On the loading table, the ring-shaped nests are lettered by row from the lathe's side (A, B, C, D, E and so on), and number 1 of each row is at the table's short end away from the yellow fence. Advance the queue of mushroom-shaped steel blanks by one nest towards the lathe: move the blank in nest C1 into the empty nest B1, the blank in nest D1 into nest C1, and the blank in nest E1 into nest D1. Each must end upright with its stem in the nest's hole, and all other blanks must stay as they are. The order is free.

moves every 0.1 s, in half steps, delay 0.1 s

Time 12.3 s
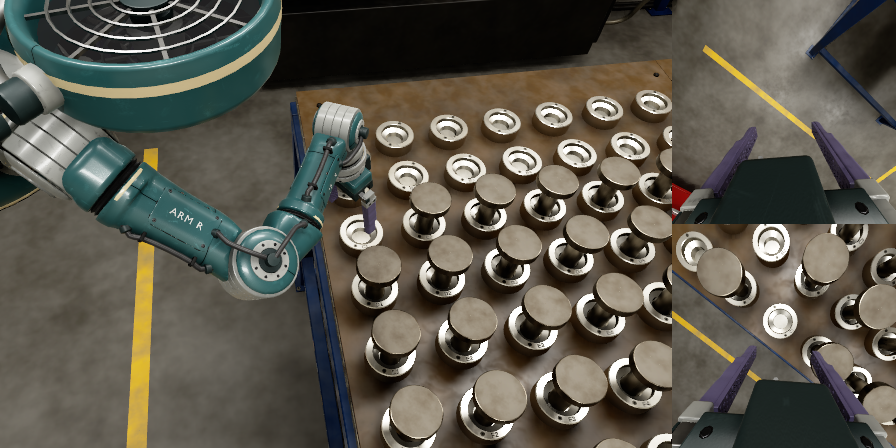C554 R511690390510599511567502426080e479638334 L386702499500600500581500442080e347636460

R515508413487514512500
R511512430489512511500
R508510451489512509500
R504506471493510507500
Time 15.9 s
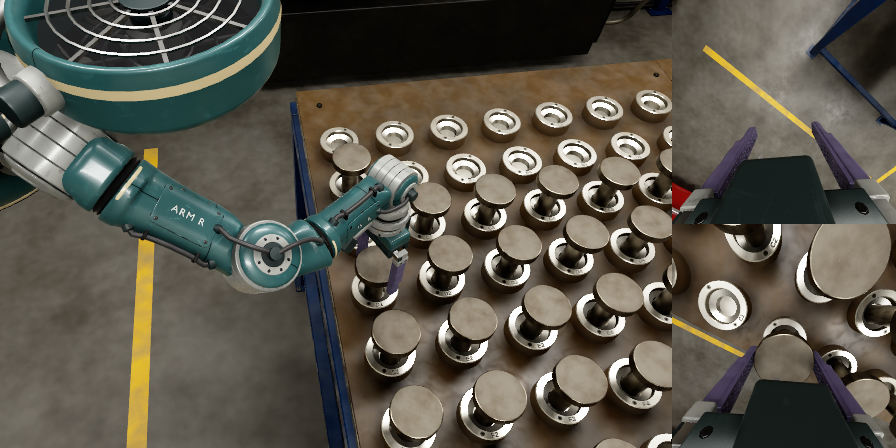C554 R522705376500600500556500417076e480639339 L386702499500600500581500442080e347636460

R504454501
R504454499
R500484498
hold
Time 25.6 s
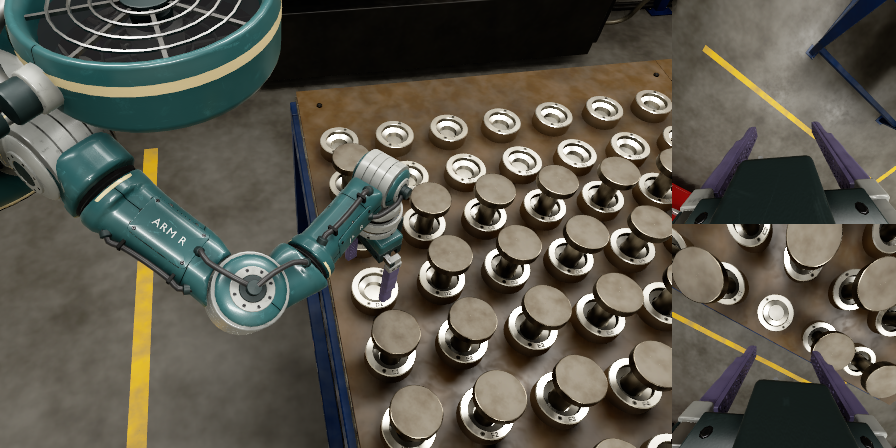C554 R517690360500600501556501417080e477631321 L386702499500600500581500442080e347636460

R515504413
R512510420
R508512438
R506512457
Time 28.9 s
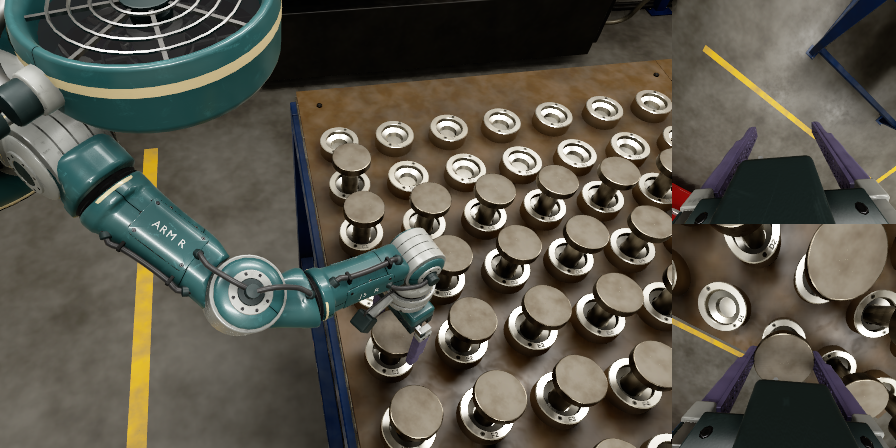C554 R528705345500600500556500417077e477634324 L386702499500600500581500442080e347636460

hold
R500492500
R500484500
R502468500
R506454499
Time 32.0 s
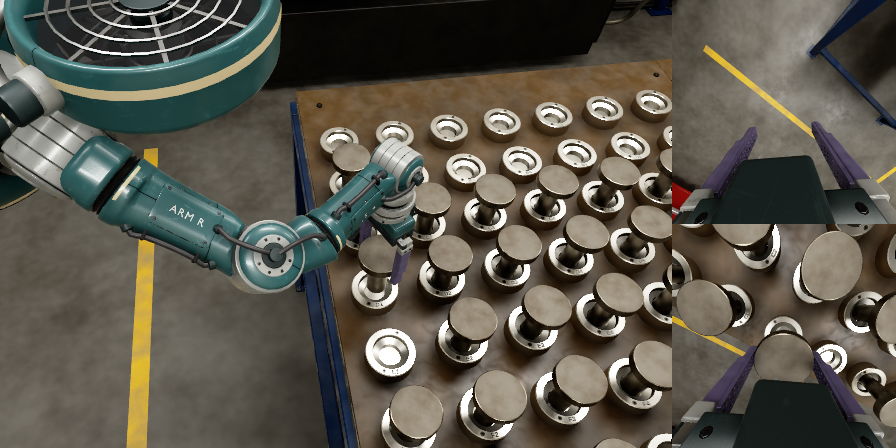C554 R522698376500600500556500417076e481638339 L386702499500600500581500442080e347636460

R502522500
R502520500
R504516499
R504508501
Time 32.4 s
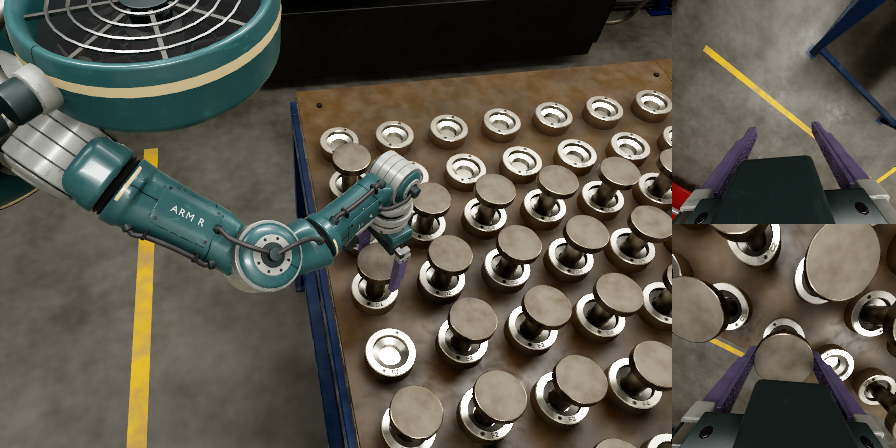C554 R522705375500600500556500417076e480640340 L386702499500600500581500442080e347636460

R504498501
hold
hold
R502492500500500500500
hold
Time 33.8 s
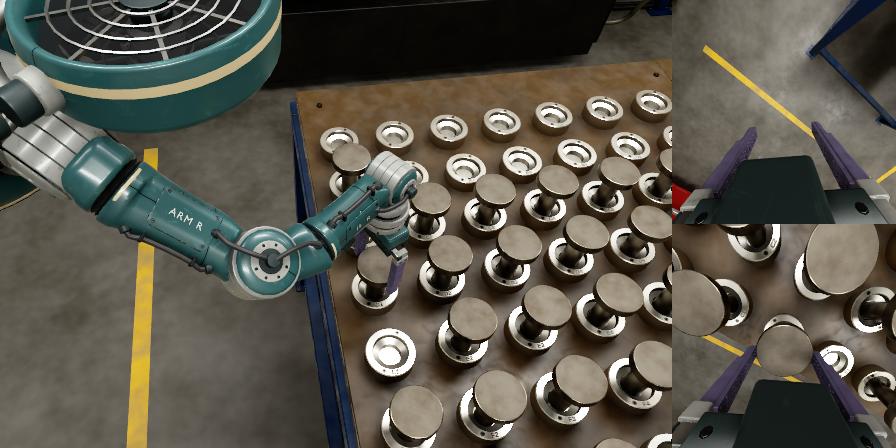C554 R520701374500600500556500417080e480639337 L386702499500600500581500442080e347636460

R467430476
R469428480
R478432485e506460469
R484444488e509456475
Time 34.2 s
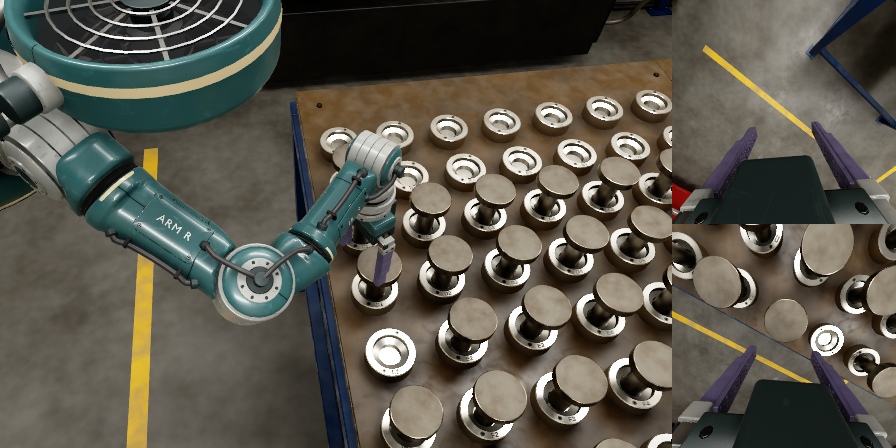C554 R513685369501600500557500417080e480631325 L386702499500600500581500442080e347636460

R489460491e508462483
R494478497e505476491
hold
R498498500
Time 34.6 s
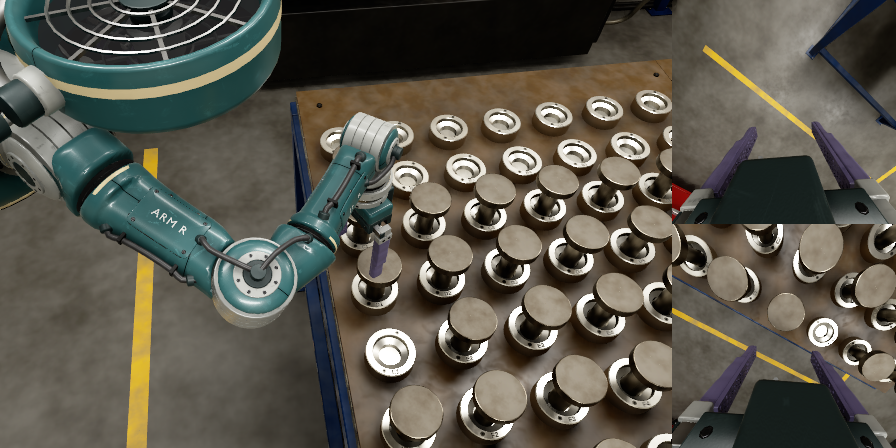C554 R512679368500600500556500417080e481625322 L386702499500600500581500442080e347636460

hold
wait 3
R498502498
R496502499
hold
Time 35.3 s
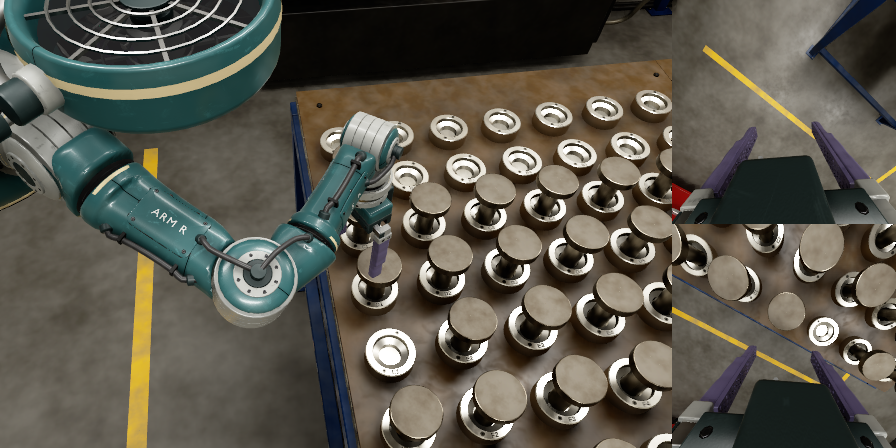C554 R512679368499600500556500417080e481625322 L386702499500600500581500442080e347636460

hold
hold
hold
hold
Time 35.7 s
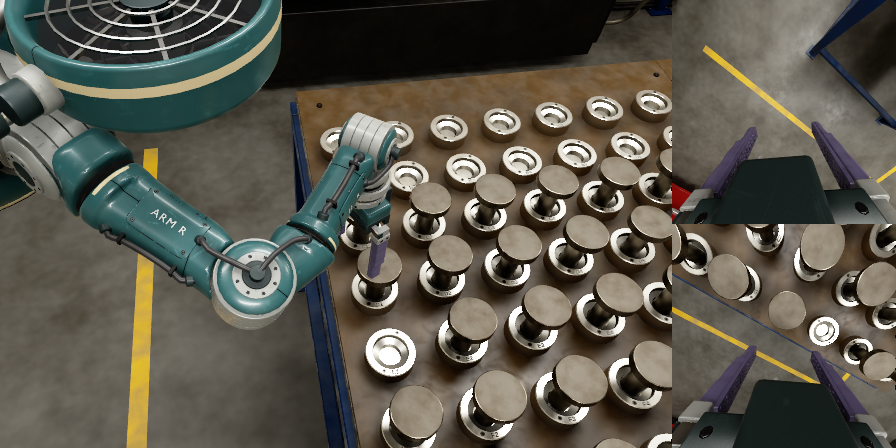C554 R511679368500600500556500417080e481625322 L386702499500600500581500442080e347636460

hold
hold
hold
hold
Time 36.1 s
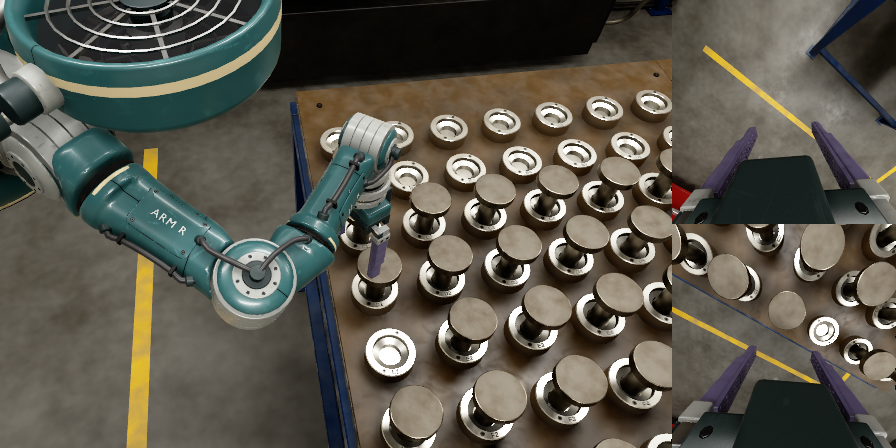C554 R511679368499600500556500417080e481625322 L386702499500600500581500442080e347636460

done
